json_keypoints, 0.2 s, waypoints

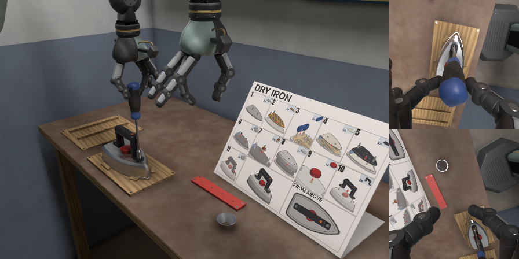R 381 -311 332, 0 0 -100, -90 43 0, 36, tips 0 -28 145, 23 102 130, 0 26 146, -23 102 129. L 428 -33 270, 0 0 -100, -100 5 0, 25, tips 0 22 144, 23 -85 143, 0 -21 146, -23 -79 145. Base. Camera -107 -692 550, 69 58 -43, 64 -77 -1
{"right": {"points": [380.7, -311.0, 452.3, 406.3, -322.8, 332.3, 355.6, -299.0, 332.2], "thumb": [0.0, -27.6, 144.8], "index": [23.0, 101.9, 129.8], "middle": [0.0, 26.1, 146.5], "ring": [-23.0, 102.0, 129.4]}, "left": {"points": [427.9, -33.5, 389.8, 405.2, -32.0, 269.8, 450.5, -34.3, 269.7], "thumb": [0.0, 22.0, 144.2], "index": [23.0, -84.8, 142.6], "middle": [0.0, -21.1, 146.0], "ring": [-23.0, -79.1, 144.9]}, "base": [0.0, 0.0, 0.000]}

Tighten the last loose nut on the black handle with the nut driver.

{"right": {"points": [380.5, -311.1, 452.3, 406.4, -323.1, 332.4, 355.2, -299.1, 332.3], "thumb": [0.0, -28.1, 145.2], "index": [23.0, 102.5, 129.4], "middle": [0.0, 26.2, 146.4], "ring": [-23.0, 102.8, 128.6]}, "left": {"points": [427.5, -33.9, 390.1, 404.0, -32.4, 270.1, 450.8, -34.7, 270.1], "thumb": [0.0, 23.0, 144.2], "index": [23.0, -84.7, 142.6], "middle": [0.0, -22.1, 146.0], "ring": [-23.0, -78.7, 145.0]}}
